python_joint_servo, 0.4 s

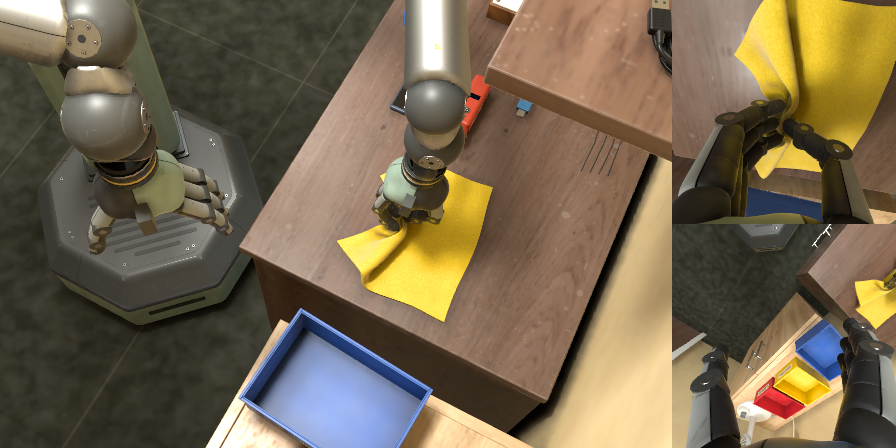R joints 120 -13 -113 64 -76 39 75, 551 104 1101, 0 0 -100, 0 100 0, 126, tips 0 -75 145, 23 74 147, 0 74 147, -23 74 147. L joints 97 60 -122 85 -64 10 -15, 510 444 845, -5 -7 -100, 65 76 -8, 3, tips 0 7 142, 23 -8 145, 0 -13 146, -23 -8 145. Torso joints 756. Camera 975 189 1927, -40 12 -91, 30 96 0
right.servo_j([2.098, -0.218, -1.977, 1.118, -1.332, 0.686, 1.312])
right.gripper.move(0.126)
right.move_thumb(0.000, -0.075, 0.145)
right.move_index(0.023, 0.074, 0.147)
right.move_middle(0.000, 0.074, 0.147)
right.move_ring(-0.023, 0.074, 0.147)
left.servo_j([1.690, 1.040, -2.136, 1.491, -1.123, 0.172, -0.254])
left.gripper.move(0.003)
left.move_thumb(0.000, 0.007, 0.142)
left.move_index(0.023, -0.008, 0.145)
left.move_middle(0.000, -0.013, 0.146)
left.move_ring(-0.023, -0.008, 0.145)
torso.move(0.756)

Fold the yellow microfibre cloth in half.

right.servo_j([2.098, -0.218, -1.977, 1.119, -1.333, 0.685, 1.313])
left.servo_j([1.677, 1.019, -2.141, 1.425, -1.114, 0.196, -0.292])
left.gripper.move(0.000)
left.move_thumb(0.000, 0.003, 0.140)
left.move_index(0.023, -0.007, 0.144)
left.move_middle(0.000, -0.006, 0.144)
left.move_ring(-0.023, -0.007, 0.144)
